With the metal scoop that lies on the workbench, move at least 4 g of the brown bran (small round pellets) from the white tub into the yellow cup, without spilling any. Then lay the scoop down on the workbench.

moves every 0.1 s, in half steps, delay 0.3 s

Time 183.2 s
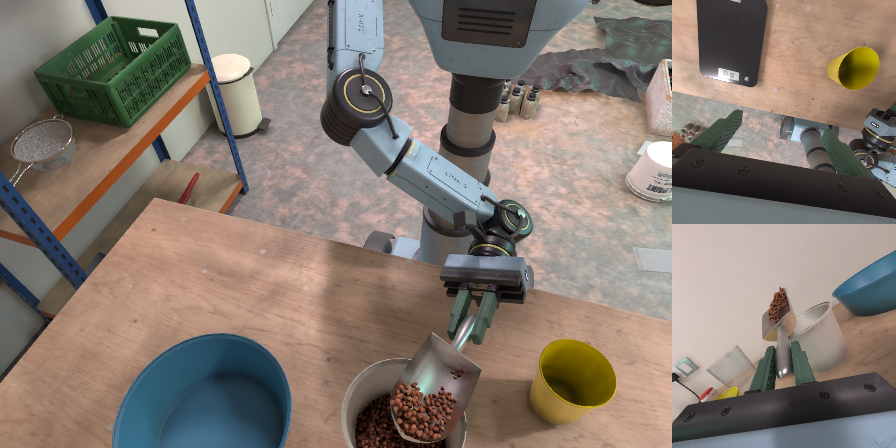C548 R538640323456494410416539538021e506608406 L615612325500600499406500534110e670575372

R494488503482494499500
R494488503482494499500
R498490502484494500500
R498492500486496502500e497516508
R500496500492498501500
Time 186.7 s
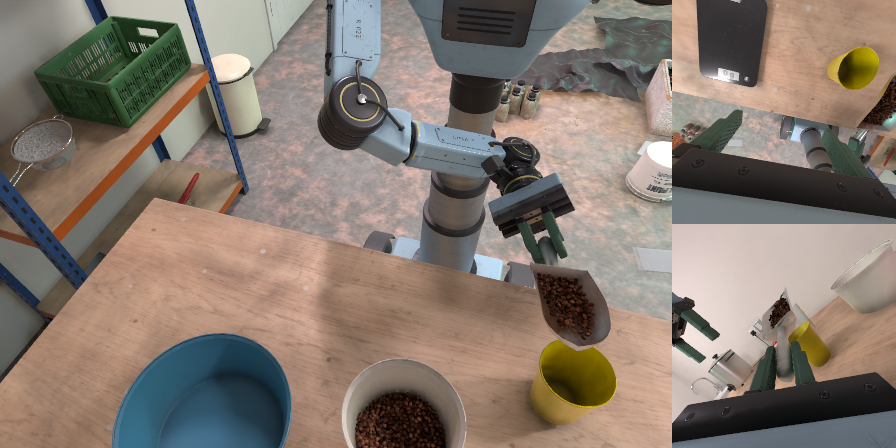C548 R573636351499493400416554497021e505612408 L615612325500600499406500534110e670575372

hold
R500498500500500500500
hold
hold
R498496502508498499500
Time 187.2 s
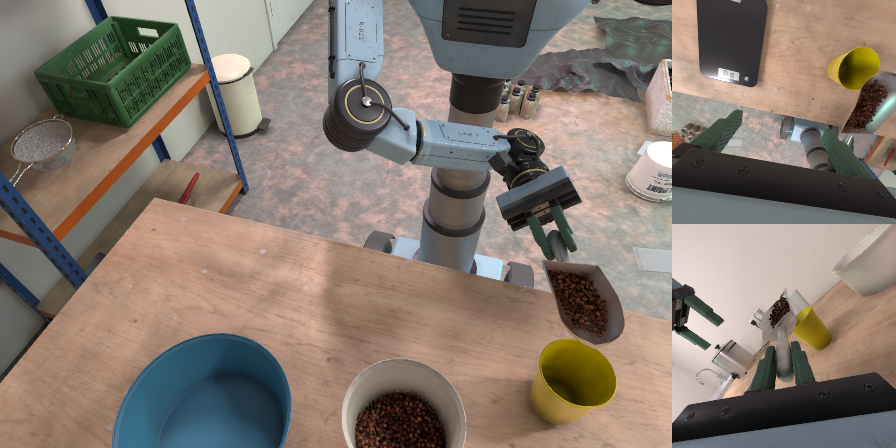C548 R578638354503499400417556497021e506614408 L615612325500600499406500534110e670575372

R497494507516496496500
R493488507523496495500
R491484507531494493500
R491476505535492491500
R490472503535492491500
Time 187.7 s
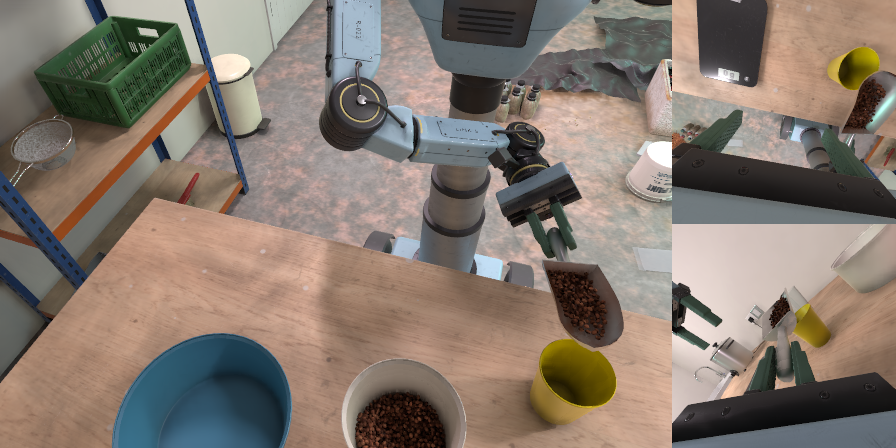C548 R578637355505505400418558499021e504613408 L615612325500600499406500534110e670575372

R488470498535492491500e460464492
R487472494535492489500e461462494
R486472490532490487500
R488470486532490487500
R487472484534492487500
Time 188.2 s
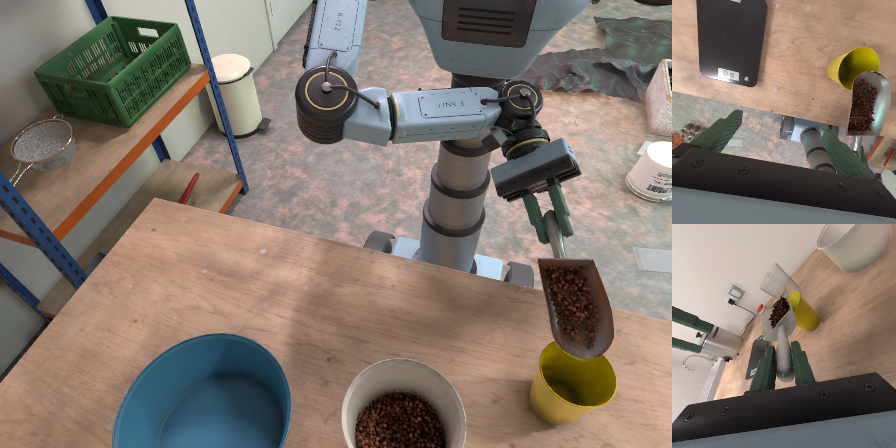C548 R575631356513536408422562513021e494606407 L615612325500600499406500534110e670575372

R487470480534494487500
R486470476534494485500
R488468473534494483500
R490468471532498483500
R492468471532500481500
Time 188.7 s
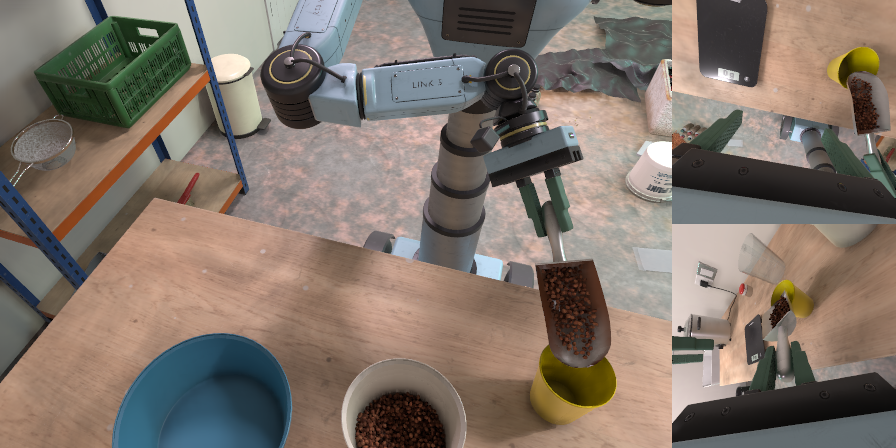C548 R572624352526562425428564528021e484597406 L615612325500600499406500534110e670575372

R496468470531502477500
R494468471529504476500
R494472473526508474500
R496474472524512474500
R496480474522516472500
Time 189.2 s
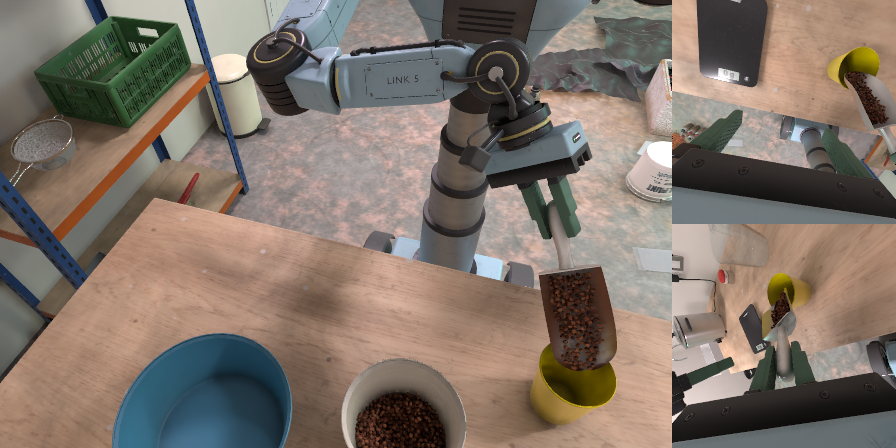C548 R569614344541576450441564549021e482590405 L615612325500600499406500534110e670575372

R495484477518518471500
R491488479516518471500
R489494481516518471500
R486500484514520470500
R480506487512522470500
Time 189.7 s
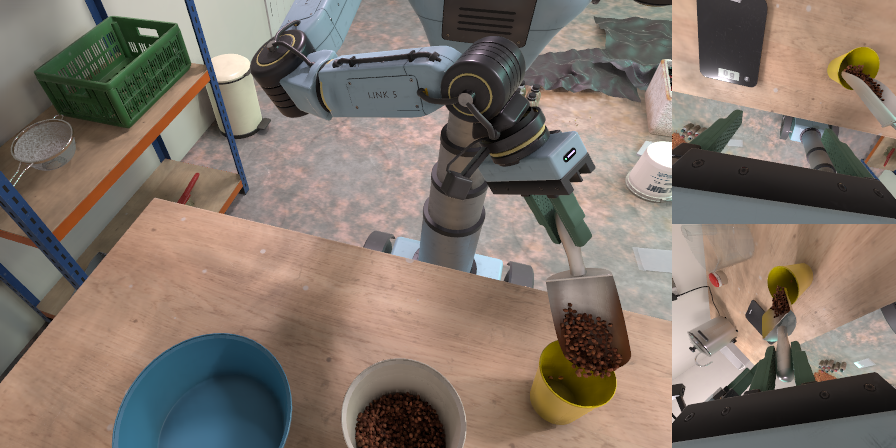C548 R567609337555573460465564568021e483593406 L615612325500600499406500534110e670575372

R476508489512522470500
R475510492511520468500
R475512494511520468500
R475514496511520468500
R475512498511520468500
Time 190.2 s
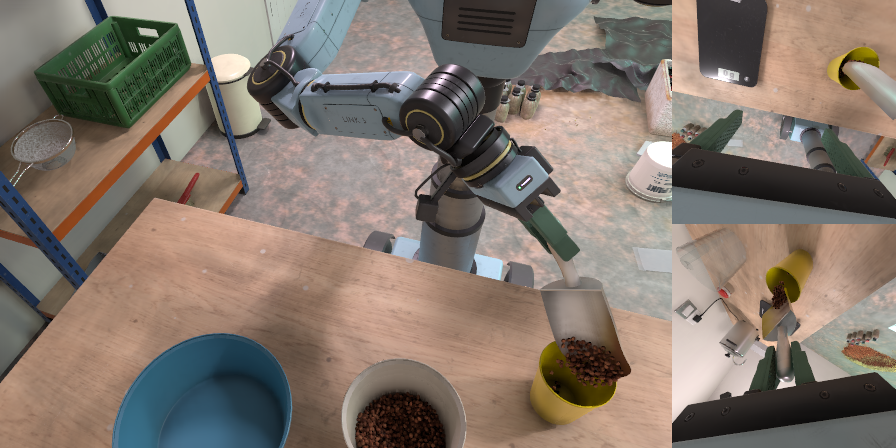C548 R562609333566562457496560580021e479602410 L615612325500600499406500534110e670575372

R474514500511518468500
R476512500511518468500
R476510500511518468500
R478510499511518468500
R480510499512516470500
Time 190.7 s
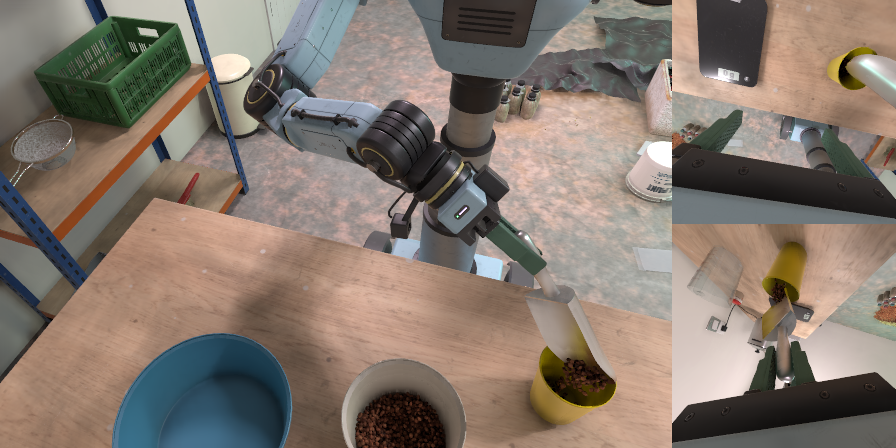C548 R555613332574545451527547584021e474614419 L615612325500600499406500534110e670575372

R484508500510512474500
R490506501507510481500
R494502499504506489500
hold
R500500500
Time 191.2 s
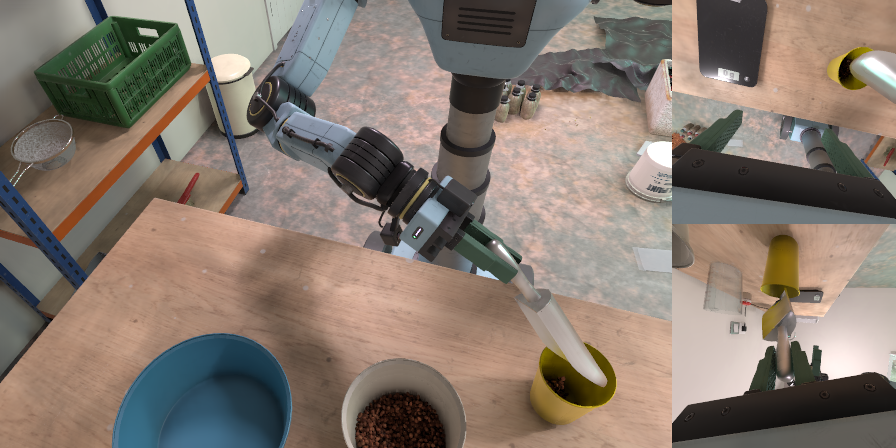C548 R550615332577532444548530583021e473621425 L615612325500600499406500534110e670575372

hold
hold
hold
R495498505494496503500
R485494510487492506500
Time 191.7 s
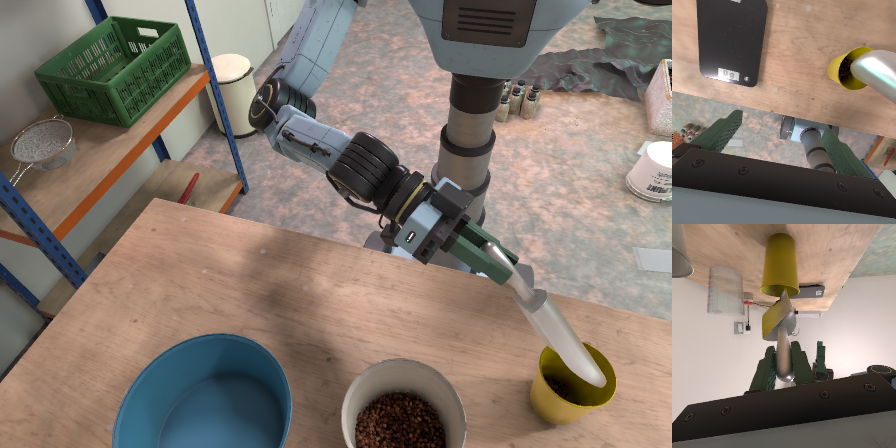C548 R550616332577529443551526582021e473623426 L615612325500600499406500534110e670575372

R474494516477490511500
R467496523472490516500
R462498530470490519500
R458500532469492521500
R457504535469494521500
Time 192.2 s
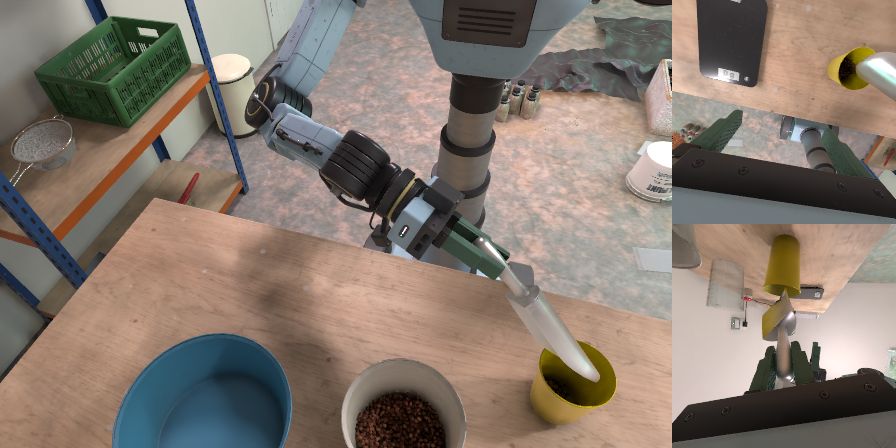C548 R546615335578528444544539581021e469623430 L615612325500600499406500534110e670575372

R455508537471496522500
R453510537471496524500
R453510537471498524500
R453512537474500526500
R451514538474500528500
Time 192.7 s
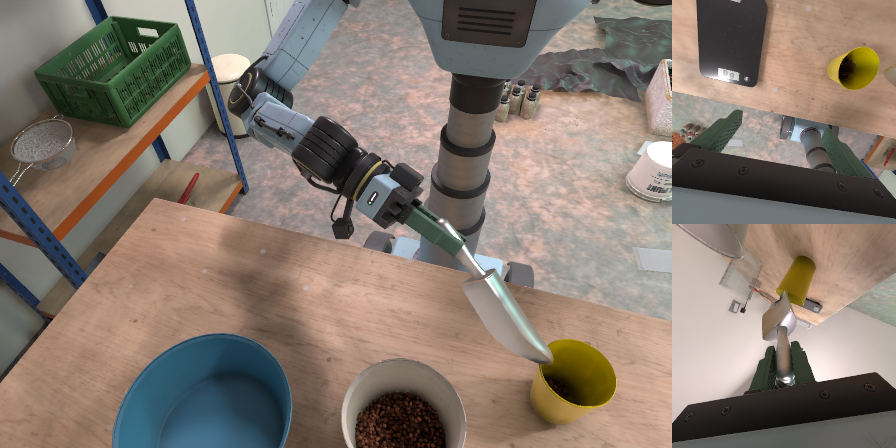C548 R535616343576528441531565570021e461623439 L615612325500600499406500534110e670575372

R449516538474500528500
R449516538476502530500
R449518536478502530500
R449518536478502531500
R448518534478504531500
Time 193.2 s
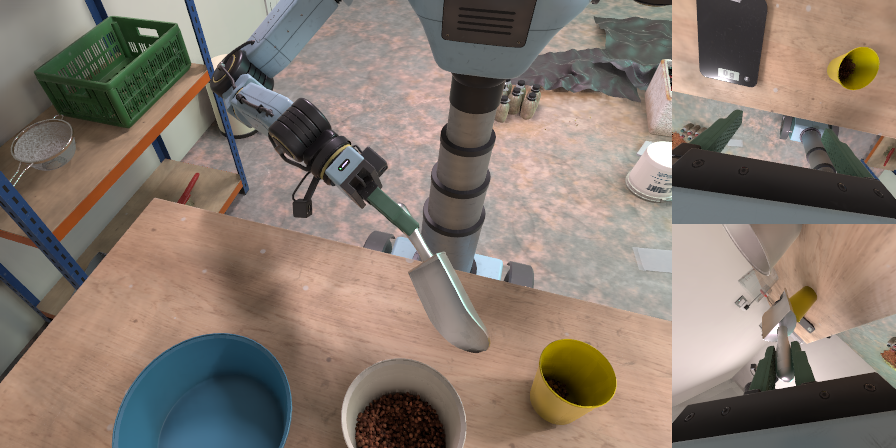C548 R522620353568531434511585551021e451622454 L615612325500600499406500534110e670575372

R446520534480504531500
R446522534483504533500
R446520534483504533500
R444522532485506535500
R444524532485506535500
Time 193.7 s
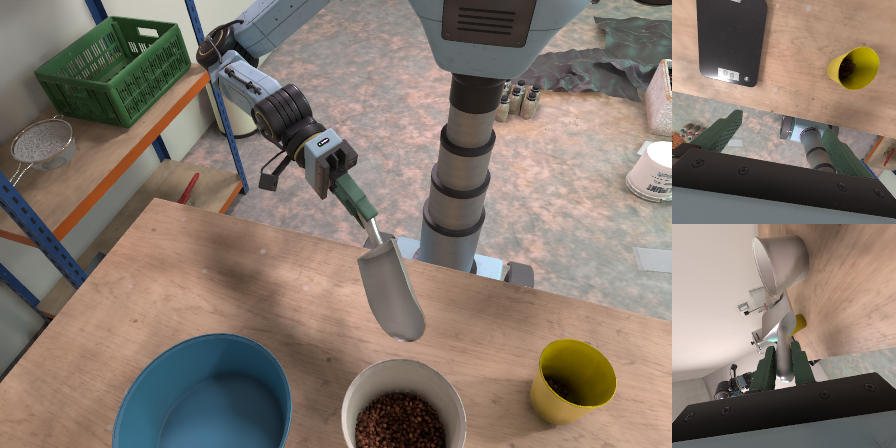C548 R508625363556535425486593533021e443616469 L615612325500600499406500534110e670575372

R444524531485504535500
R442524531487504534500
R440528529489506536500
R440528529489506536500
R440530529489506536500
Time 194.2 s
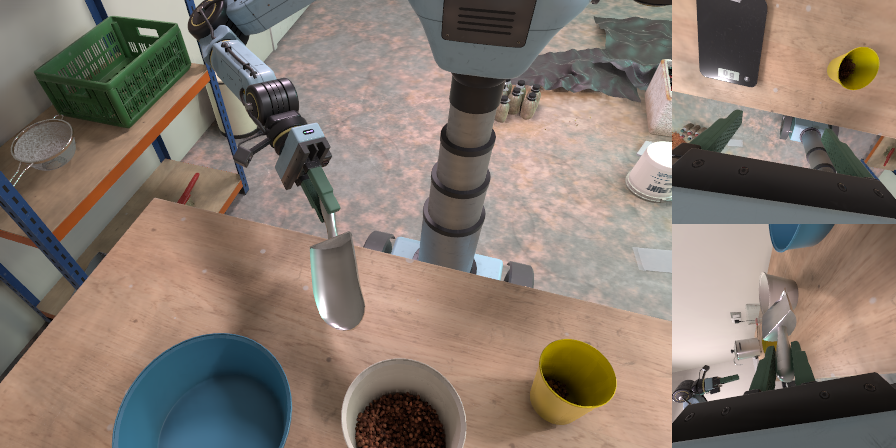C548 R492631372539540417455587520021e438607487 L615612325500600499406500534110e670575372

R437532527489506536500
R435536526491506538500
R433540526493506537500
R431546524491504538500
R431552522491504536500
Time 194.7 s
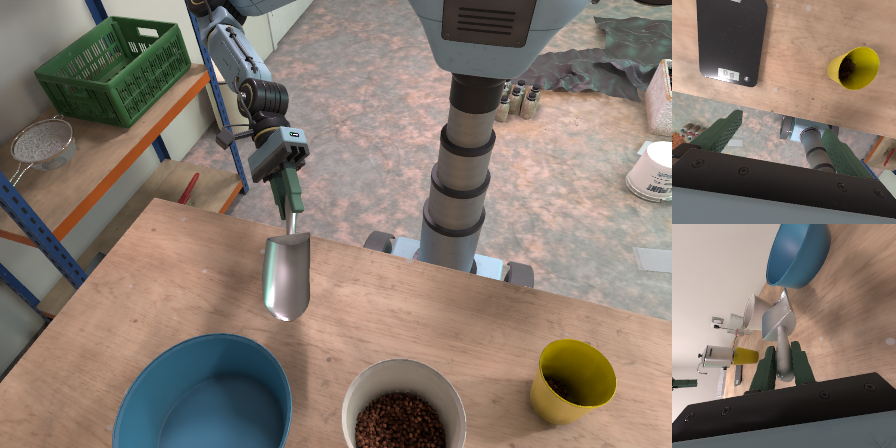C548 R475640380520541411429569516021e438603498 L615612325500600499406500534110e670575372

R436560520495504533500
R444566518496502529500
R461562512497500521500
R479552507497500510500
R490538501
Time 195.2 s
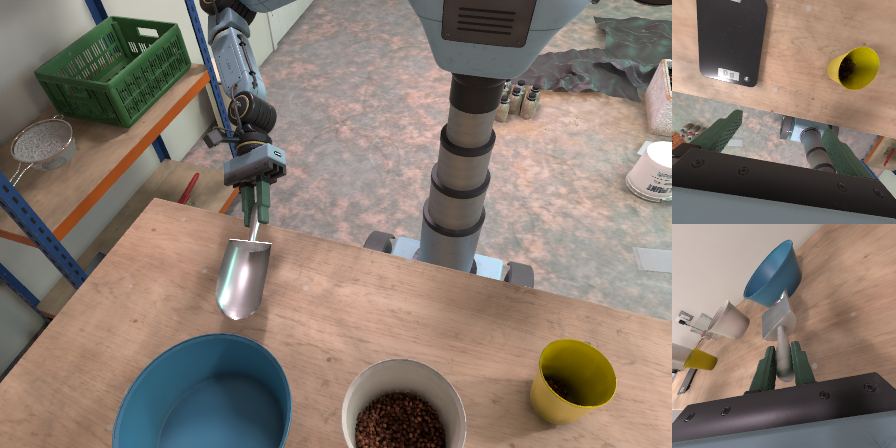C548 R457653386504539408411543515021e444609507 L615612325500600499406500534110e670575372

R498524500498500502500
R500512500
hold
hold
hold
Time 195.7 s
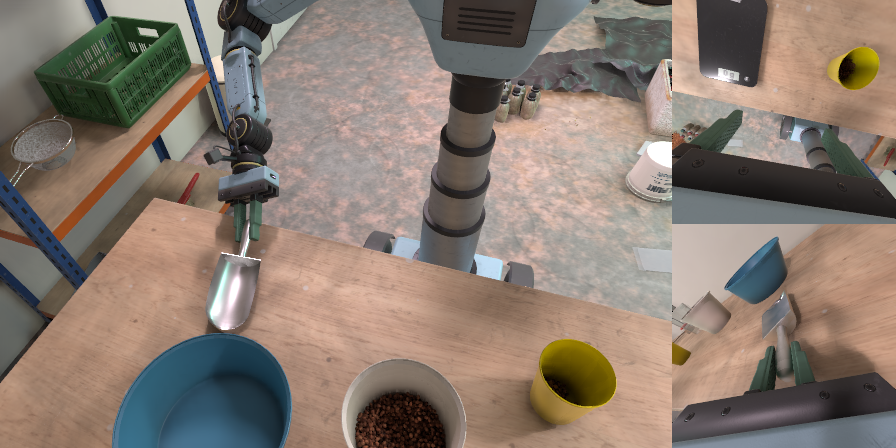C548 R453664387501537407408537514021e448616508 L615612325500600499406500534110e670575372

R500502500504502499523
hold
hold
hold
R498498500
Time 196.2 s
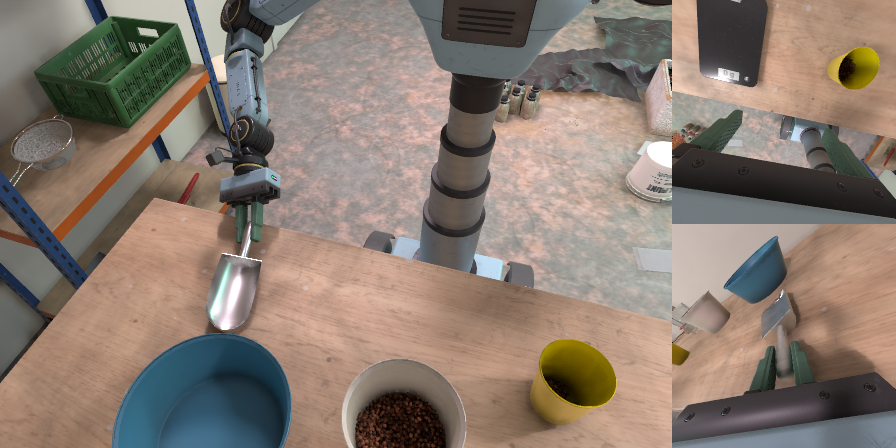C548 R453665387500538407408537515035e449617508 L615612325500600499406500534110e670575372

R498486500
R500472502
R499452506
R497438510
R498430516
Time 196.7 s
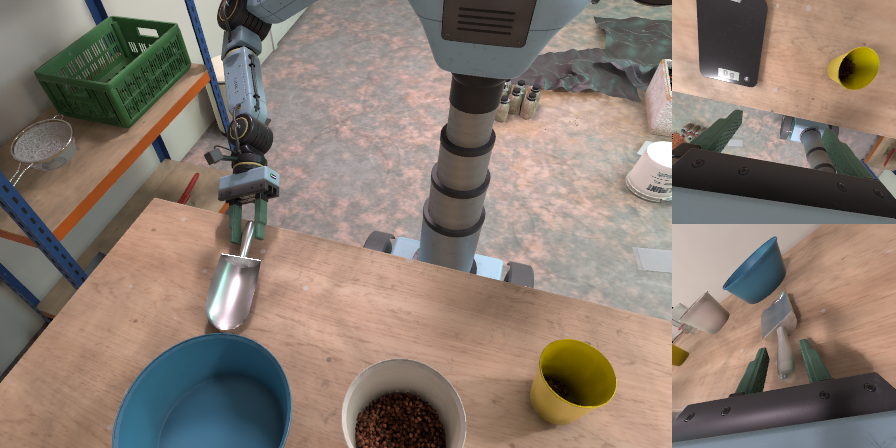C548 R453663387500538408408537515044e448615508 L615612325500600499406500534110e670575372

R499434520e487448524
R501448520e493458523
R502468516
R501484506
hold
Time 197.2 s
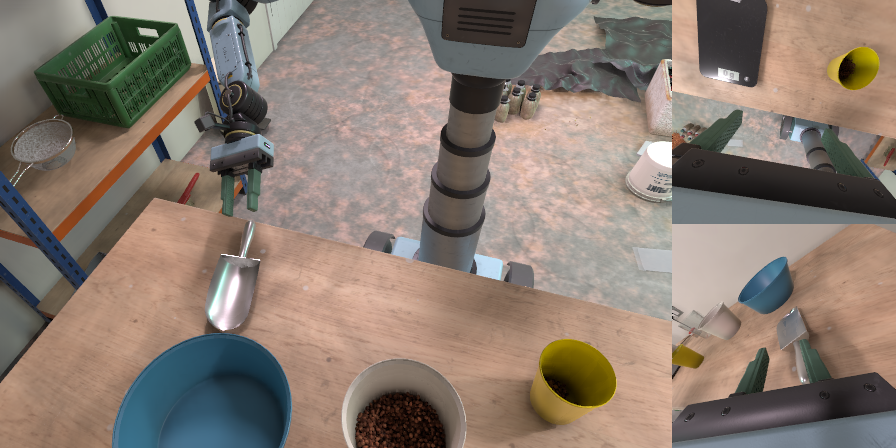C548 R453646392500539408408537515044e442600513 L615612325500600499406500534110e670575372

R500498500
hold
hold
hold
hold
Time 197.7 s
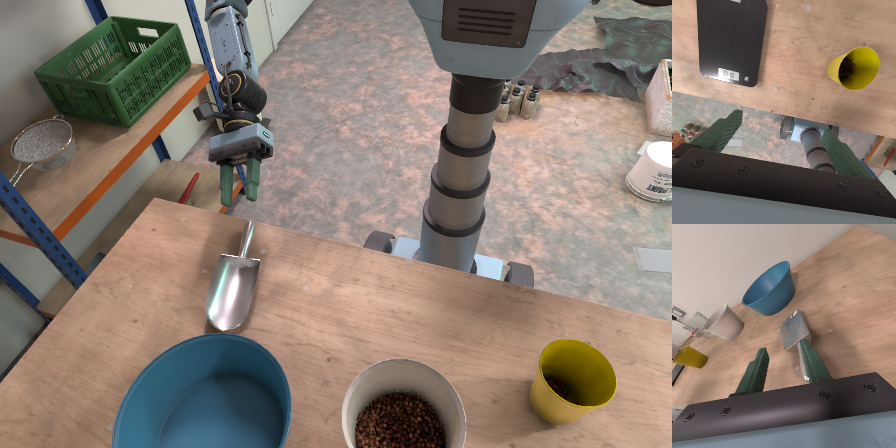C548 R453643393500538408408536515044e442598513 L615612325500600499406500534110e670575372

hold
hold
hold
hold
hold
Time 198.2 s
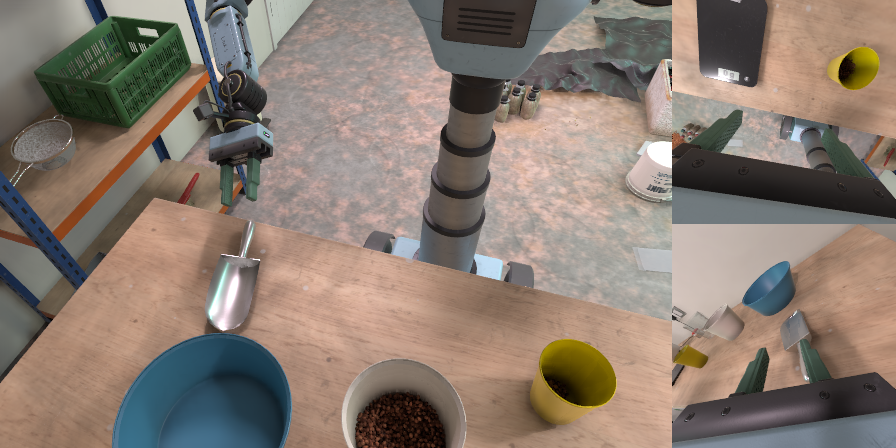C548 R453643393500538408408537515044e442598514 L615612325500600499406500534110e670575372

hold
hold
hold
hold
hold
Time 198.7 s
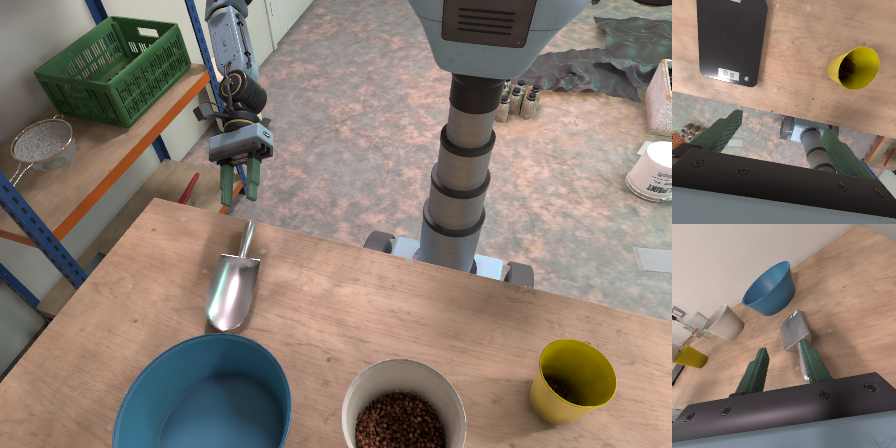C548 R453643393500538408408537515044e442598514 L615612325500600499406500534110e670575372

done
